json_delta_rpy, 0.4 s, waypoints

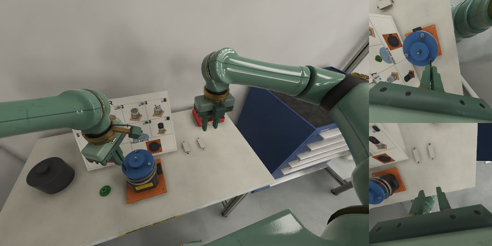R 416 -214 263, 0 0 -100, -3 -100 0, 30. L 399 98 229, 0 -1 -100, -85 52 -1, 4. Base. Camera 119 -25 629, 66 -21 -72, -31 -95 0

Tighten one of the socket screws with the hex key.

{"right": {"position": {"x": -0.4, "y": 0.0, "z": 0.3}, "rotation": {"roll": -0.6, "pitch": 0.2, "yaw": 0.2}}, "left": {"position": {"x": 0.2, "y": -0.7, "z": -0.5}, "rotation": {"roll": 0.4, "pitch": -0.2, "yaw": -51.7}, "grip": 0.00}, "base": {"forward": -0.1, "left": 0.0, "turn_left": -0.1}}
